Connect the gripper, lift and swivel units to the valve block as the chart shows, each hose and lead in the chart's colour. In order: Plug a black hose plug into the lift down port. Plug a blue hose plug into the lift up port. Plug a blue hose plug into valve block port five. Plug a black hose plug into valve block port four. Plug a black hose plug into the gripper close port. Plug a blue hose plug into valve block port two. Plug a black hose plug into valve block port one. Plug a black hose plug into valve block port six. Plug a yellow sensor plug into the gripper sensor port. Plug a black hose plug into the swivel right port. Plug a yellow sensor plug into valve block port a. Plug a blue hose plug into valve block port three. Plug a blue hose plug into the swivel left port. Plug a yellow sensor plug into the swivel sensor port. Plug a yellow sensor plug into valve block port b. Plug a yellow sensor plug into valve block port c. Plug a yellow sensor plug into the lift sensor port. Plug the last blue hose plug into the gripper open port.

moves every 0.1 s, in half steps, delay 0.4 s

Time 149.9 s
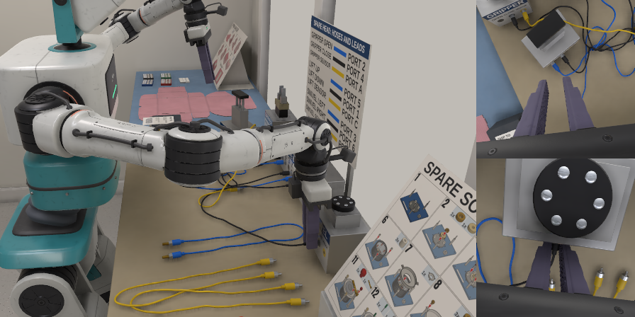C526 R541656464507600501516500401012e483576412 L477604606520598499492500400023e405569641

hold
hold
R500500500
hold
hold
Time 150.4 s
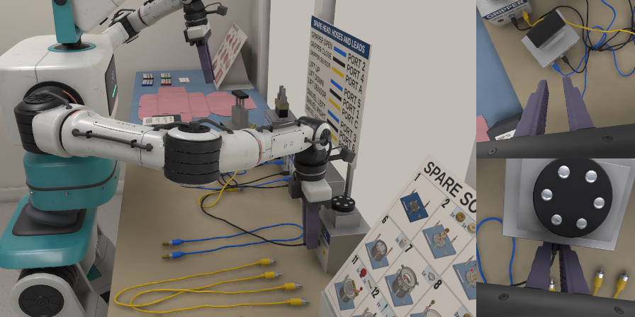C526 R541656464507600501516500401012e483576412 L477603606520598499492500400023e405569641

hold
hold
R500500500500500500511
hold
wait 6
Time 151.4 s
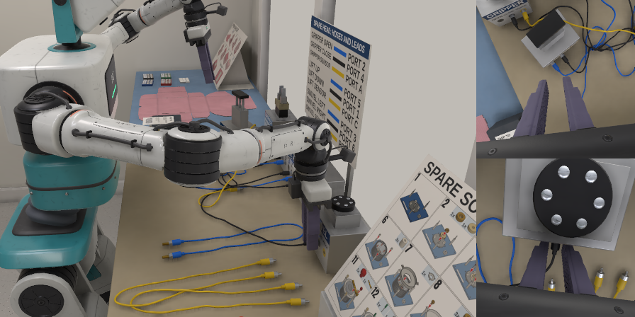C526 R541656464507600501516500401023e483576412 L477603606520598499492500400023e405569641

R496480499500500502500 L499512482500496502500
R490458496 L501524460499490504500
R474448486502496500500 L500536437499484504500
R456446472502494498500 L501546423497478506500
